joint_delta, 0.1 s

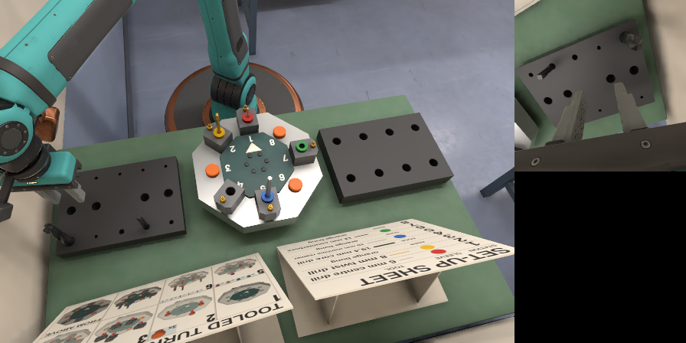R joints 28 5 91 0 84 150, 636 -299 186, 0 0 -100, 4 -100 0, 35. Camera 905 34 777, -47 4 -88, 3 100 3

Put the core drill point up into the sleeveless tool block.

R523547459498489491500
